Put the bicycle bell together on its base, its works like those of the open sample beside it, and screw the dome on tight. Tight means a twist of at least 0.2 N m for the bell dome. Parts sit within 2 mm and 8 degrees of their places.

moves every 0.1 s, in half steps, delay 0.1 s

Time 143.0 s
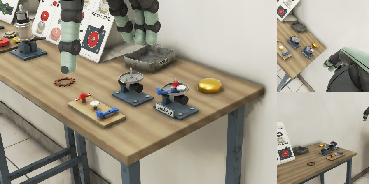C525 R484550403503600499563498578115t519487648i527625649m505626650r484626645e407534417

hold
Rm500498500
Ri497500500m500477498r500488501
Ri495500500m501448482r500451492
Ri493500499m502437455r502430465
Rm502456450r503442438
Rm502482466r503475446
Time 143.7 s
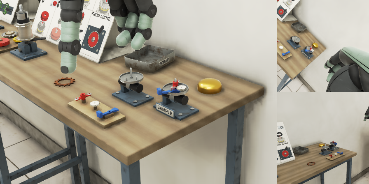C525 R484550403503600499563498578091t519487648i522623649m506571628r483574634e407534417

Rr501496472
Rm500498492r500500492
Rt500501500i500503499m500499494
R498500504500502500500m500500496
R498502510500506500500t500503501i500501500
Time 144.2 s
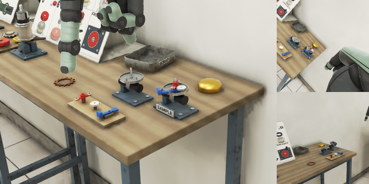C525 R484550403503600499563498578080t520487648i520621650m508552591r487548580e407534417

R498504516500510500500t500501500i500502499
R497504520500512500500t500503501i500499500
R495504524500516500500i500499500
R495506530500518500500t500502501i500498501
R493508534500522500500t500502501i500497501
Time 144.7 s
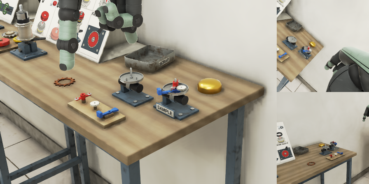C525 R483551408503600499570498571077t520491649i520621649m508553589r487548580e404538421

R490512539500526500500t500507502i500491502m500500499r500500499
R490514545500528500500t500501500i500499500m500500501r500501500
R491516549500530500500t500502499i500499499m500500501
R491518549500530500500t500504499i500499499
R491518549500532500500t500503499i500497499
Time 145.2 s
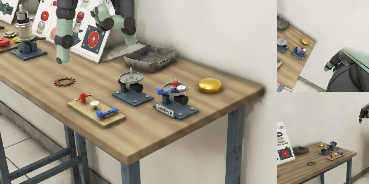C525 R481555419503600498586499551070t520495649i520616650m508553590r487549580e396546431

R493520548500532500500t500504500i500496500r500499500
R493522548500532500500t500505500i500495500
R491524549500532500500t500508500i500494500
R490524548499532499500t500505500i500495500
R490524545499532499500t499505500i499495500
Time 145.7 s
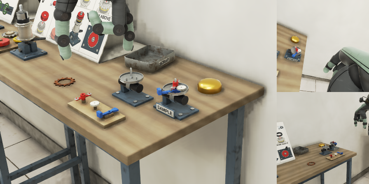C525 R480560433501600498598499521058t520503649i520609650m508553590r487548580e385552442

R490526545500532500500t499505500i499494500
R492530546500532500500t500507500i500492500
R493530545500532500500t500509500i500495500
R493530542500532497500t500511500i500495500
R493532539500532497500t500504500i500495500
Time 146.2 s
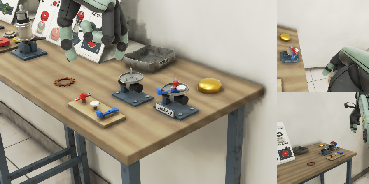C525 R478568446501600497599499490044t519513649i519599650m508553590r487548580e374555450

R493534539500532500500t500504500i500492500
R493536539500532500500t500503500i500495500
R496538537500532500500t500507500i500495500
R496542534500532500500t500509500i500495500
R493542531500532500500t500504500i500495500
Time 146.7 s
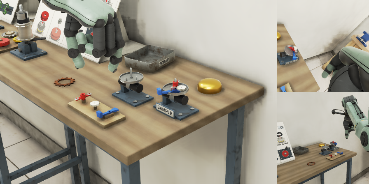C525 R476578457500600497591498459031t519521649i519591650m508553590r487548580e369556454

R493542528500532500500t500504500i500495500
R495542524500530500500t501504499i501495499m500500499r500500499
R497542520500528500500t501516497i502484497m500500497r500501497
R498538516500526500500t500501500i500498500m499500500r500501500
R498532510500522500500t500506499i500494499m500500499r500500499
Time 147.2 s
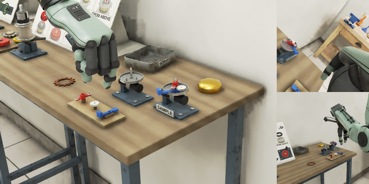C525 R475590465500600496575498434015t520532648i521580649m508552589r487548579e369556457

R500528506500518500500t500493501i499507501m500500502r500500502
R498524504501514501500t500495501
R500520503500512500500i499505501r500500501
R501516501500510500500
R500510500500506500500
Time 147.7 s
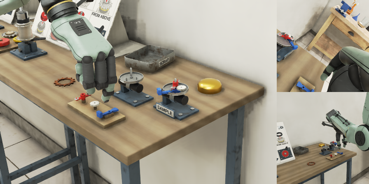C525 R475598466499600497562498422019t520530649i520583650m508552590r487549580e372556459

hold
hold
R500500500
R500504500
R500510500t500502500i500499500
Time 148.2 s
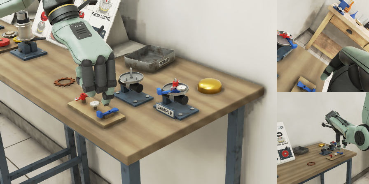C525 R475599466499600497560498420020t519529649i520583650m508552590r487549580e372556459

R497516500t500504500i500498500m500500499
R497520500500498500500t501508499i501494499m500500497r500500498
R499522499t500501500i500498500m500501500r500499500
R499522499500498500500t500504499i500497499m500500501r500500499
R499522501t499498500i499501500r500500501
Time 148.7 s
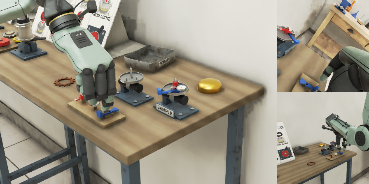C525 R475604466499600497561498421013t520534648i520580650m508553588r487548579e371556459

R499522501500498500500t500501500i500499500
R500518500t500504499i500496499m500500498r500500499
R499512499t501510498i502490498m500500496r500500496
R500506500t500497501i500501501m500500501r500500501
R500502500i499505502
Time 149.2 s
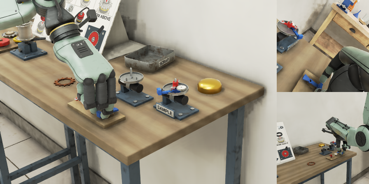C525 R475609466499600496562498421003t520540647i522573648m508552586r487548577e370556458

hold
hold
Rt500503500i500498500
Rt500507500i501494500
hold
Rt500506500i501494500
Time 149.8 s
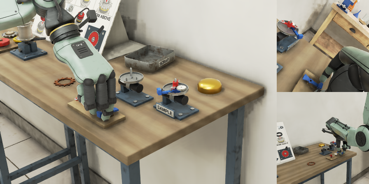C525 R475609466499600496562498421008t520537649i521576650m508552590r487548580e370556458

Rt499505500i500494500
Rt499505500i500494500
Rt500502499i500498499
Rt501505498i501495498m500500499r500500499
Rt502509497i502491497m500499496r500500496
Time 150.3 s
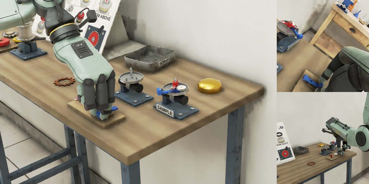C525 R475609466499600496562498421001t519541649i521571651m508552590r487548580e370556458

Rt502511497i502489497
Rt501510497m500500496r500500496
Rt501511497m500500496r500500497
Rm500500496r500500497
Rm500500496r500501497
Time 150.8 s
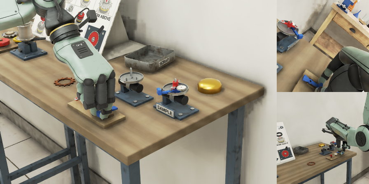C525 R475609466499600496562498421000t519542649i522570650m508552583r487549574e370556458

hold
Rm500500496r500501497
R500496500
R500492500t502510497m500501497r500501497
R500486500
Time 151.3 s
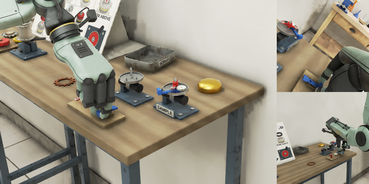C525 R475608466499600496562498421000t519543649i522570650m508552578r486550570e370556458

R500482500
R500478500m500501499r500501499
R501476501
R501470504500506500500
R501468507500512500500
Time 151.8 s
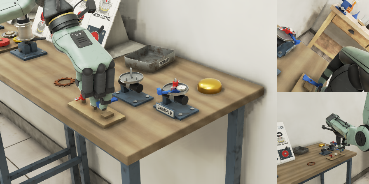C525 R475603467499600497561498421000t520544648i522569650m508554576r486551568e371556459

R504468510499516501500
R505470514499518501500
R505472520500518503500
R508474523500516503500
R509480527499516501500
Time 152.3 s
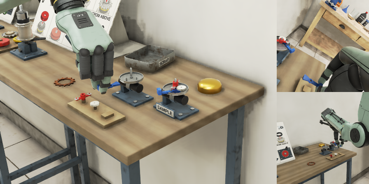C525 R476594470498600497548498412000t520544648i522569650m508554576r486551568e377554462

R510484529499518501500
R512486530499518501500
R510490531499516501500
R510496531500516503500
R510498531500518503500
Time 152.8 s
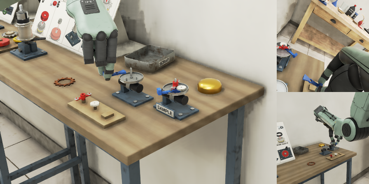C525 R479590479496600496533497406000t520544648i522569650m508554576r486551568e387550469

R510500531499518501500
R512504533500516500500
R512510533500516500500
R510512529499514501500
R508514523500508500500
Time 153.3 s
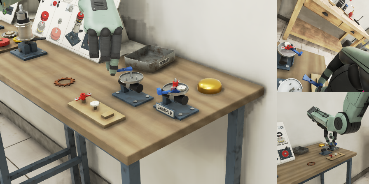C525 R482592487495600495517496401000t520544648i522569650m508554576r486551568e397545476

R505516517
R502518511
R503516506
R503512503
R500510500
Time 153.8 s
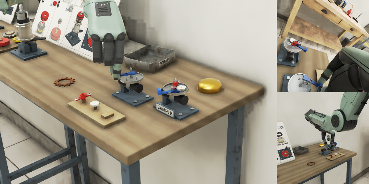C525 R484597491495600496514496401000t520544648i522569650m508554576r486551568e400542479

hold
hold
R500500500
hold
hold
R500500500497500500500
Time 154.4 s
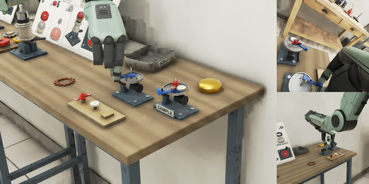C525 R484598491495600496514497401000t520544648i522569650m508554576r486551568e400542479

R499500501
R498502504494498500500
R498502504493498498500
R499502501493500498500
R499502501496500498500
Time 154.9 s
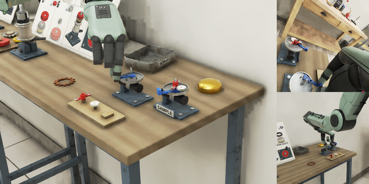C525 R484598491496599491515492402000t520544648i522569650m508554576r486551568e400542480

R499500501497500500500
hold
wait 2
R501500501
hold
R500502500
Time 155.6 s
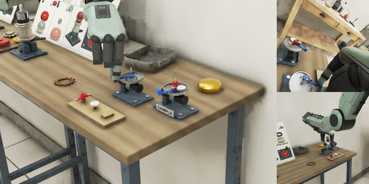C525 R483598491496599489515490402000t520544648i522569650m508554576r486551568e400541481

R500504500t503509498i501490497
R500504500
R500504500
R500506500
R500508500
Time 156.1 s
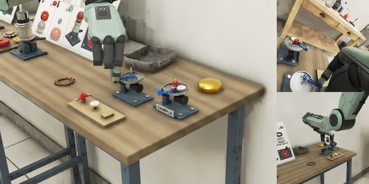C525 R483599492496599489515490402000t521543649i522569650m508554576r486551568e400541481

hold
R501504501
hold
hold
hold
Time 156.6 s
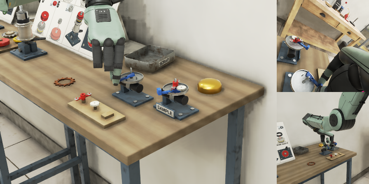C525 R483600492496599489515490402000t520544649i522569650m508554576r486551568e400541481

R503498500498498504500
R503496500498498510500
R504496499498498516500
R506496500497496520500
R506494500496494523500t501510497
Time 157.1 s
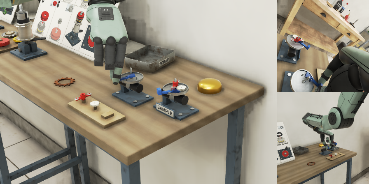C525 R484600491489599488517490402000t521544649i522569650m508554576r486551568e403539482

R506494500496496523500
R506496500497496520500
R504498499498496516500
R501498499498498510500
R500496500498498507500
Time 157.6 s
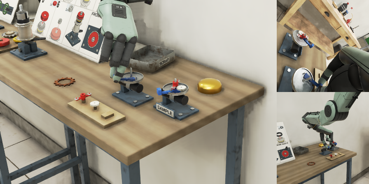C525 R484599491471594484523490403000t520544649i522569650m508554576r486551568e413531486

R500498500
R500500500500500503500
hold
hold
R499502499
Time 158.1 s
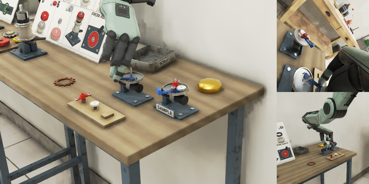C525 R485598492467593483525491403000t520544649i522569650m508554576r486551568e415529487

hold
R497504500
R499504501
R500504500
R500504500
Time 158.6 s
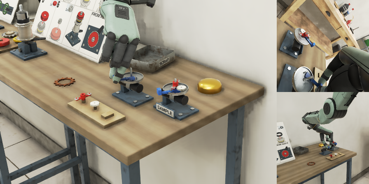C525 R484599491467593483524491403000t520544649i522569650m508554576r486551568e415529487

R500504500
R500504500
hold
hold
hold
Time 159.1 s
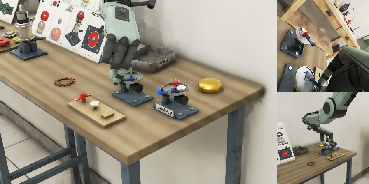C525 R484600491467593483524491403000t520544649i522569650m508554576r486551568e415528487

Rt501505499i501495499
Rt501500500i500499500
Rt500499500i500501500
hold
Rt500499500i500501500
hold
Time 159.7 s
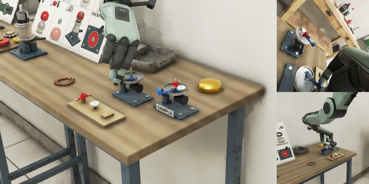C525 R484600491467593483524491403001t520542649i522571651m508554576r486551568e415528487

Rt500497500i499503500
Rt500498500
Ri500501500m500500502r500499502
Rm500497505r500498506
Rt500498500i500502500m500499509r500497508
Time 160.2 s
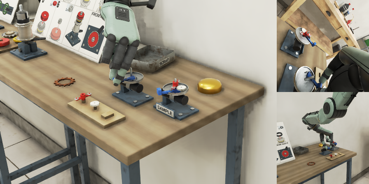C525 R484600491467593483524491403005t520539649i521573651m508554577r486551569e415528487

Rt499496500i499504500m500501506r500498508
Rm500500504r500499505
Rm500500503r500500503
Rr500500502
Rm500500503
hold
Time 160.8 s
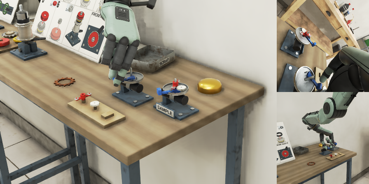C525 R484600491467593483524491403010t519536649i520577651m508552588r487548580e415528487

Rm500500502
Rt500498500i500501500
Rt500496499i500504499
hold
Rt500498500
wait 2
R499498501t500499500i499501500
R497494500
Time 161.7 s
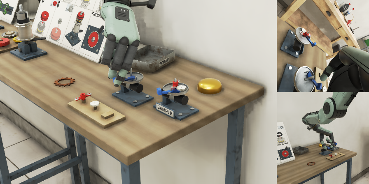C525 R484600491467593483524491403016t519532649i521581650m508552589r487548580e415528487

R499490499t500498500i499502500
R499484499i500501500
R497478500i500501500
R496474498
R496478498
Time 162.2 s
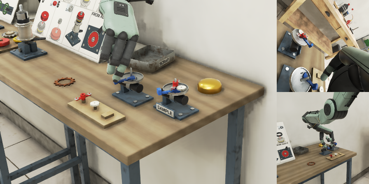C525 R484597491467593483524491403018t519530649i520582650m508552589r487548580e414530486

hold
R500498500
hold
hold
R500496500500498500500
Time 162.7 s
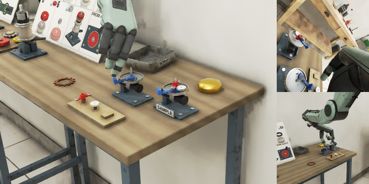C525 R483594491467593483525491403018t519530649i520582650m508552589r487548580e413531486

R499494499501494499500
R499496499501490499500
R496496498503486500500
R496494498504484499500
R496492496504482499500
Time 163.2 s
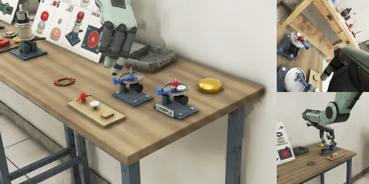C525 R483593491469593482532492405018t519530649i520582650m508552589r487548580e410534484

R495490494504480499500
R493492496504476499500
R492494494504474499500
R490494493506472497500i500501500
R489494491507470499500
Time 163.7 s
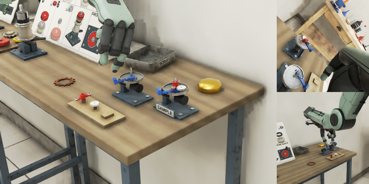C525 R481590490474595480551496414018t519530649i520582650m508552589r487548580e400542480

R486494488507468499500
R488496487506468497500
R488500487506468497500
R489502488507468499500
R489504488507468499500
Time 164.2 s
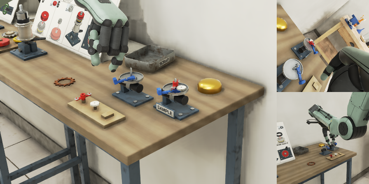C525 R478589487482596479575499434019t519530649i520583650m508552589r487548580e387550471

R489504488506468497500
R488506487507470496500t501499500
R489508488509470497500
R490510490507468499500t500499500
R490510490507468499500
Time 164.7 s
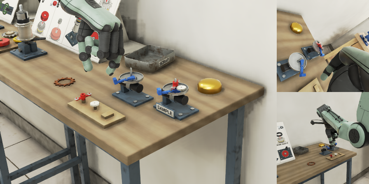C525 R475590484490598482591502460019t520529649i520583650m508552589r487548580e376555463

R490512490507468496500
R492512491507468496500
R492512491507468499500
R493514493507468499500
R495514494509470497500
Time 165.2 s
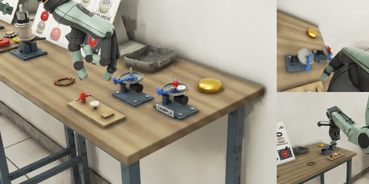C525 R472593481497599486600502491020t519529649i520583650m508552589r487548580e366557457

R495516494509470497500
R495516494507468499500
R495516494507468499500
R497516494507468499500
R499514496506470497500
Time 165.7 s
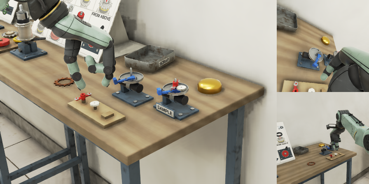C525 R470598479502600493598500522020t519529649i520583650m508552589r487548580e360557454

R500512497507472496500
R497514497507478499500
R499512499503486500500
R500510500
R500510500
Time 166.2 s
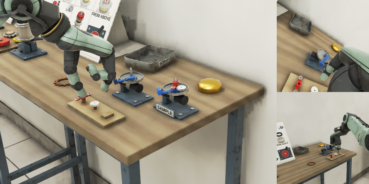C525 R470602479504600498590497544020t519529649i520583650m508552589r487548580e360557453

R499508499
R499506499
R500506500
R500504500
R500502500
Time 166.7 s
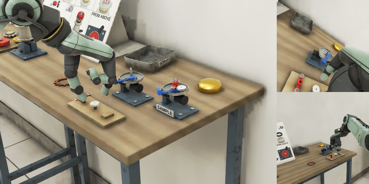C525 R470604478504600498590497544020t519529649i520583650m508552589r487548580e360557453

hold
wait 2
R500502500
R500506500t500501500i500499500
R499510499t500503500i500498500
R499512499t500507499i500494499m500500497r500501497
